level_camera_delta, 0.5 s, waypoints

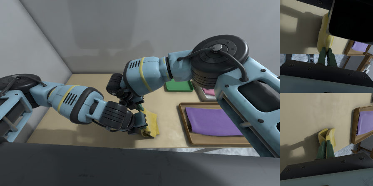R 5 457 249, 46 89 -5, 89 -46 7, 5. L 13 454 153, 46 88 12, 88 -47 8, 8. Base. Head 3 52. Camera 563, 0 78 62, 100 0 0

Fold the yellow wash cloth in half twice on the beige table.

R463517497499500511501 L464515498499500512499 B500500500
